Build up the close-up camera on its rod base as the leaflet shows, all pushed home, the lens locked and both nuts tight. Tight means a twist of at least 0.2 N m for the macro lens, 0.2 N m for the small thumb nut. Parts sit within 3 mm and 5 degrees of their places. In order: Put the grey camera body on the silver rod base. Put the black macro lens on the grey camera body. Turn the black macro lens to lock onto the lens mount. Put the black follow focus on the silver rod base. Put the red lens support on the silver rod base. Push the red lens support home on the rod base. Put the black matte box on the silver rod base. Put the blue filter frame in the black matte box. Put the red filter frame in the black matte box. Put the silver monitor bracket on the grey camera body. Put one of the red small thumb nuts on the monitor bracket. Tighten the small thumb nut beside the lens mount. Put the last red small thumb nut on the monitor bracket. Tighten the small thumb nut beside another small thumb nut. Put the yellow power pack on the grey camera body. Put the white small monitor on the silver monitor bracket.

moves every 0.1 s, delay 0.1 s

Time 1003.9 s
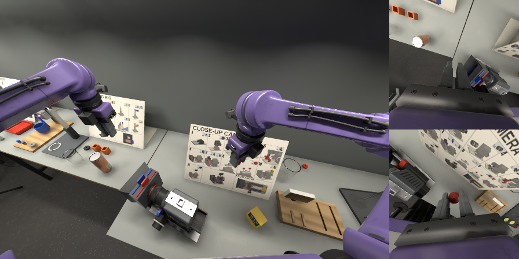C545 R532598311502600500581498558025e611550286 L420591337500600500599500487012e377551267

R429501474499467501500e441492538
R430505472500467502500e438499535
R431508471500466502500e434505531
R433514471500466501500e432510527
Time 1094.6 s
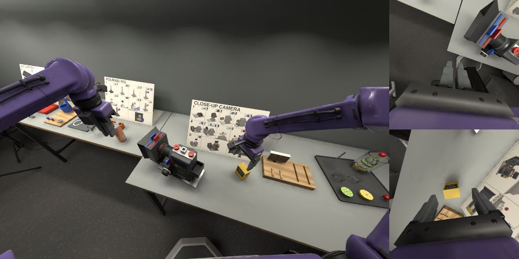C545 R556634333500600500455500589082e587521280 L420591337500600500599500487012e376551267

R515520500
R506508500501501500500
hold
hold
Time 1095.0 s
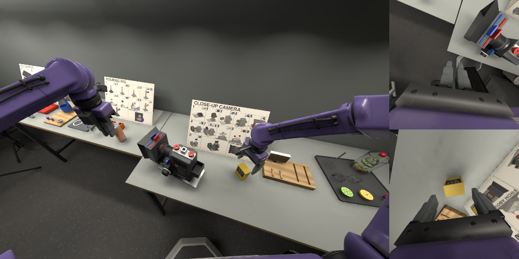C545 R562641333500600500456500590082e590525283 L420591337500600500599500487012e377551266

hold
R499509500500500499500
R499518501
R499528500
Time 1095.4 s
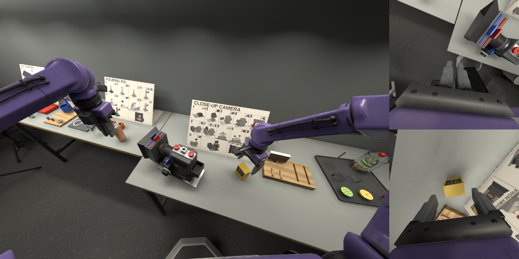C545 R561642333500600500456500590082e589525283 L420591337500600500599500487012e376551267

R500532501
R500528500
R501520500500500500500e498511512
hold
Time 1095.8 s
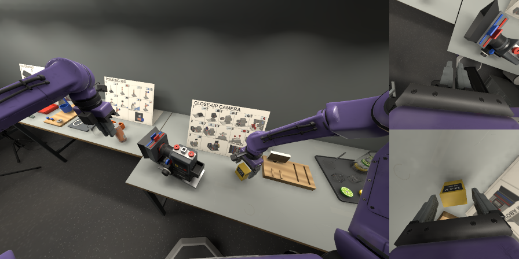C545 R561653333501600500456500590082e586529290 L420591337500600500599500487012e377551266

R500503500
hold
hold
hold
R500500500500500500460
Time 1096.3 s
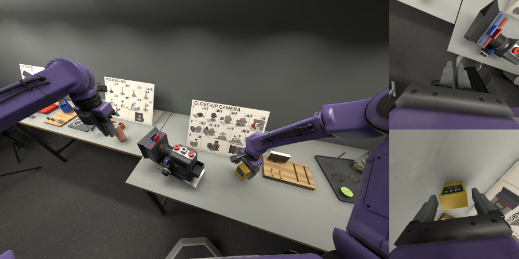C545 R561654333501600500456500590082e586531292 L420591337500600500599500487012e377551267

R500500499500500500460
R500500499500500500460
R500500500500500500490
R500500500500500500490
R500500500500500500490
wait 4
R500490500
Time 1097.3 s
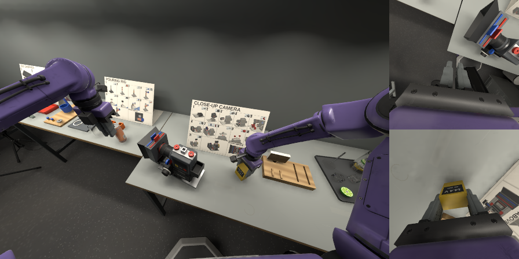C545 R561655333501600500456500590055e586531292 L420591337500600500599500487012e377551267

R499480500500498500500
R494470499500488500500
R486465497500476500500
R475462495500464501500e515493483
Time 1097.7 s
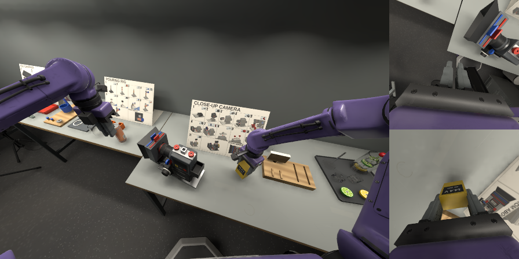C545 R560647333501600500449500586055e587528288 L420591337500600500599500487012e376551266

R468461495500457501500e515496486
R462462494500454501500e512499490
R459463494500453500500e507500494
R457465493501453500500
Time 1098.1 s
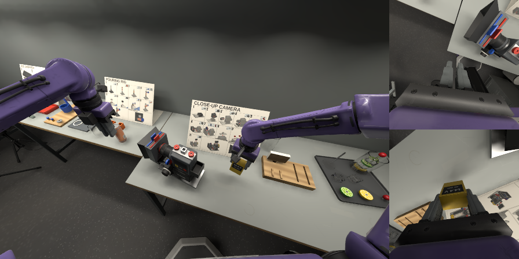C545 R548634331500600500412500548055e592525283 L420591337500600500599500487012e376551266

R456466493501453501500
R455468492501453501500
R455470492500453501500e494504510
R454474492501453501500e491506514
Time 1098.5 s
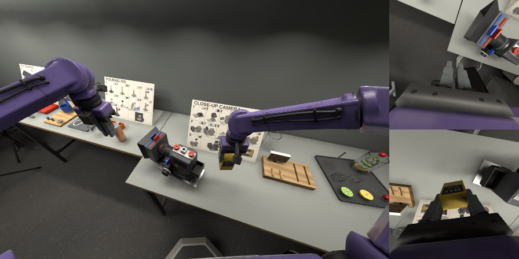C545 R533622328499600501400499491055e591525283 L420591337500600500599500487012e377551267

R453478494501453501500e487507517
R452486496501453501500e481509520
R453495499501454500500e477513524
R459507502501459500500
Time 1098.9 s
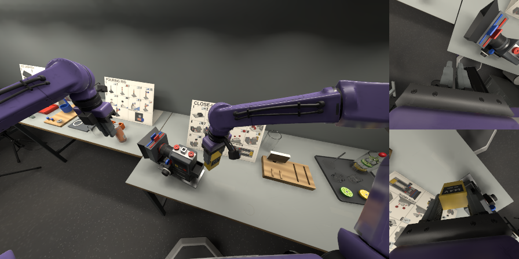C545 R516615326498600501423499436055e586527288 L420591337500600500599500487012e376551267

R468515505501467501500
R480519506501480501500
R489517505
R495511502
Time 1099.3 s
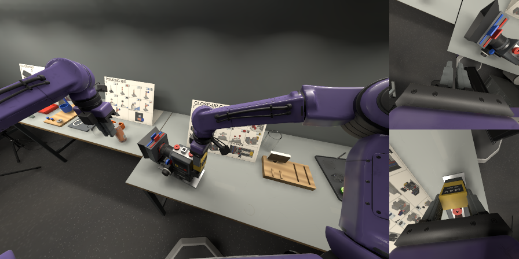C545 R505620328497600501452500412055e579533296 L420591337500600500599500487012e377551266

hold
R500501500
hold
hold
hold
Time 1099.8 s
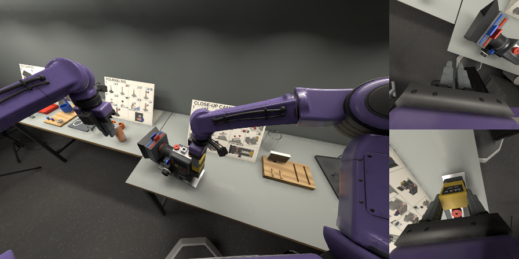C545 R504622328497600502452500412055e577534298 L420591337500600500599500487012e377551266

R499501501
R498503501500499500500
R497504502
R498505502
R499505501
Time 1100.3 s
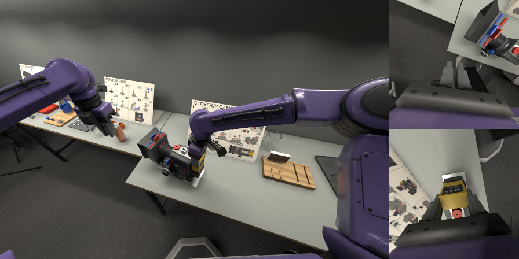C545 R503623329497600501453500412055e576535299 L420591337500600500599500487012e377551266

R500505500
R500505499
R500505500
R500505500e499505504
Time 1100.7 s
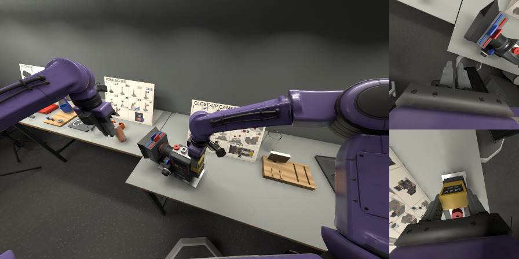C545 R503625329497600501453500412055e576536299 L420591337500600500599500487012e377551266

R500503500499500499500
hold
hold
R500499500500500500500
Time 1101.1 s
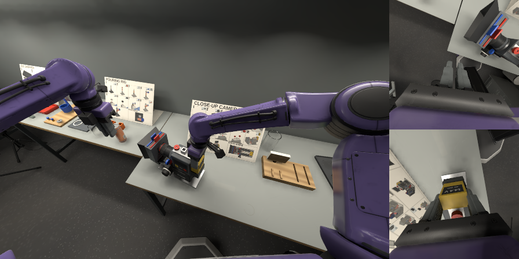C545 R503627329498600501453500412055e575537300 L420591337500600500599500487012e377551266

hold
R500500500
R500503500499500499500
R499507500499500498500
R499509500499500497500
R499510500499500497500
R499512501
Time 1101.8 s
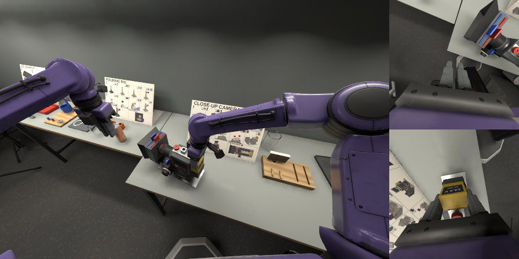C545 R502628330498600501453500412055e574538302 L420591337500600500599500487012e376551267

R499513501
R500512500
R500513500
R500514500
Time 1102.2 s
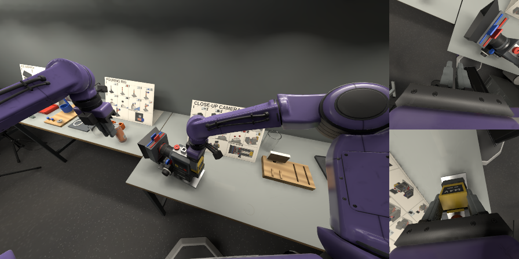C545 R503631330501600499453500412055e572539303 L420591337500600500599500487012e377551267

R500512500
hold
hold
hold
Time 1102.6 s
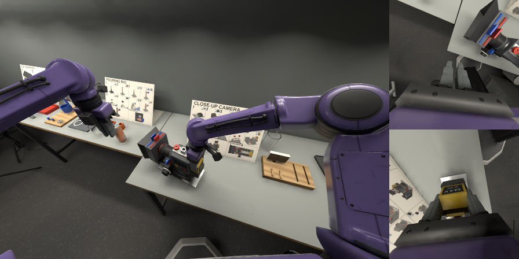C545 R502633330500600500453500412055e571540303 L420591337500600500599500487012e376551267

R500505500
R500503500499500500521
R500502500
hold
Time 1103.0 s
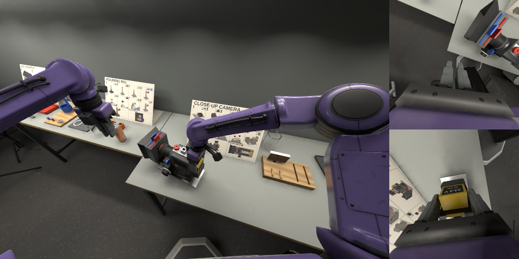C545 R502633329500600499453500412077e572539303 L420591337500600500599500487012e376551267

hold
hold
hold
hold
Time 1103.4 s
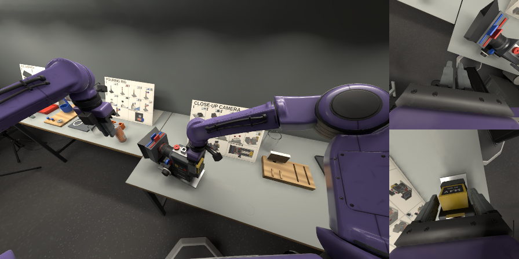C545 R502633329500600499453499412076e572540303 L420591337500600500599500487012e377551267

hold
R500494500
R500487500e504497497
R500476500e506493494
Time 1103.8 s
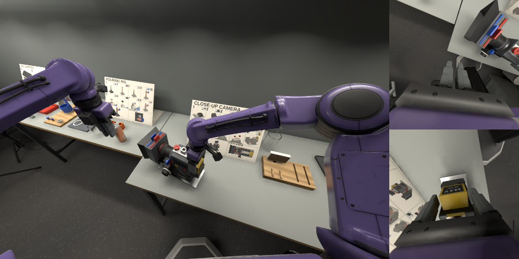C545 R502632329500600499453499412076e572539302 L420591337500600500599500487012e377551266

R503469500e509489491
R516467501500499500500e519487487
R533471501500498500469e533490483
R551479502500497500500e547496479
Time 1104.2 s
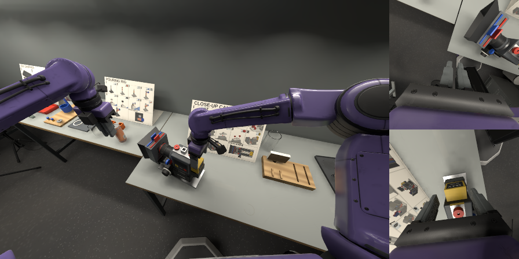C545 R506622330500600500453500412076e576536299 L420591337500600500599500487012e377551266

R565485503500497500500e555502475
R572491504500497499500e558508473
R574495505500497499500e557514470
R573499506500497499500e553519469
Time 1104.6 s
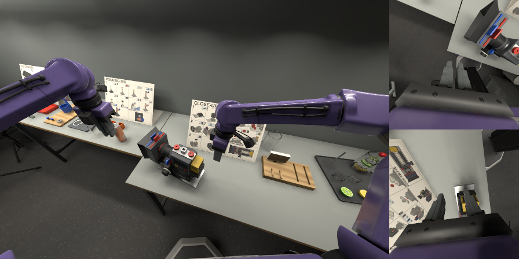C545 R528616331500600500457500410045e594536291 L420591337500600500599500487012e376551266

R573501507500496499500e549522467
R573502508499496499500e544525468
R573504509499496499500e539528468
R573506511500497499500e533530470
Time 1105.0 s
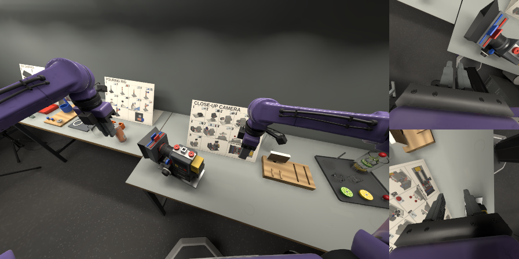C545 R554616334499600500461500408045e613544279 L420591337500600500599500487012e377551267

R572509512500497499500e528530472
R571511515500497499500e522528477
R571513517500497498500e516525482
R569517520500496498500
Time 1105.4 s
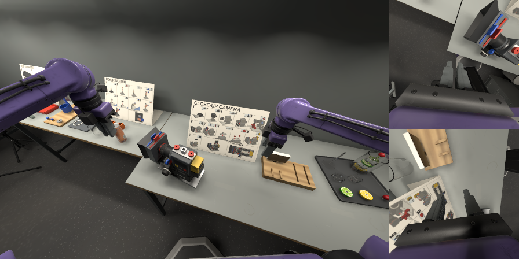C545 R579619339499600500465500406045e624555269 L420591337500600500599500487012e376551267

R568520523500496499500
R564526526500496499500
R558532526500497499500
R543535520
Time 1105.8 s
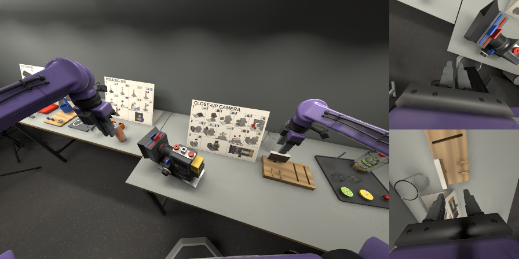C545 R603626347499600500469499405045e627560266 L420591337500600500599500487012e376551267

R527533512501498499500
R513522505
hold
hold
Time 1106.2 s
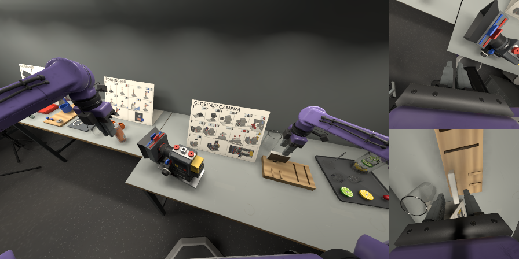C545 R612636351499600500471500404045e625562270 L420591337500600500599500487012e376551266

hold
hold
hold
hold
R499509500500500499500
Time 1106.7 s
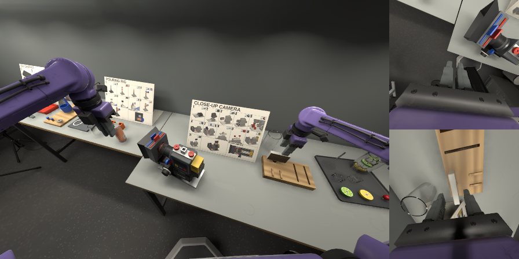C545 R613637351500600500471500404045e626562270 L420591337500600500599500487012e377551266

R498518499500501499500
R499528499
R500532500e498508508
R501528500e498508508
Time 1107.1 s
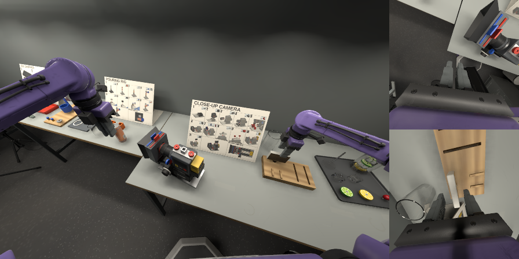C545 R612642351501600500471500404045e625563272 L420591337500600500599500487012e377551267

R500520500e499507505
R500509500
hold
hold
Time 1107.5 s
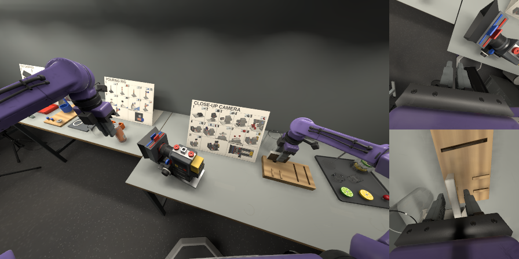C545 R612650351501600500470500404045e625566273 L420591337500600500599500487012e376551266

hold
R500500500500500500460
R500500500500500500460
R500500500500500500472
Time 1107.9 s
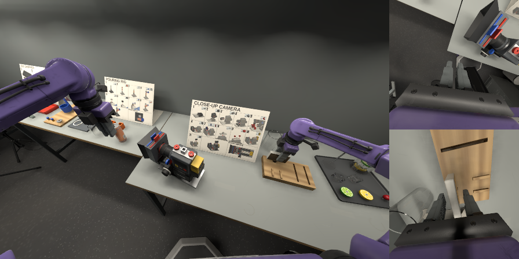C545 R612650351501600500470501404028e625566273 L420591337500600500599500487012e377551267

hold
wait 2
R500495500
R500489500
R500479500
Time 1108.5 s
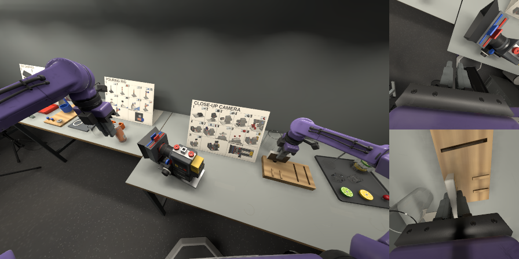C545 R612650351501600500470500404017e625566273 L420591337500600500599500487012e376551266

R498471499
R492460496500501500500
R483453491
R469448487499502500500
